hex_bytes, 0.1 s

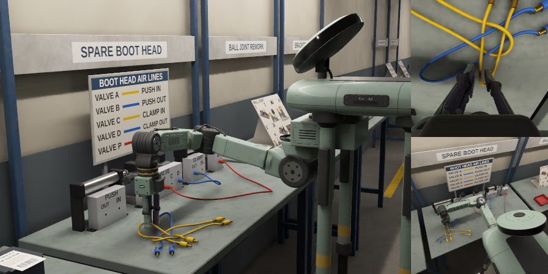R -183 531 1500, 0 100 0, -35 0 -94, 21. Base. Camera 576, 0 18 98, 100 2 0

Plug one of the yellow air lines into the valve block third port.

8017FC7FD800800800FF3800800800
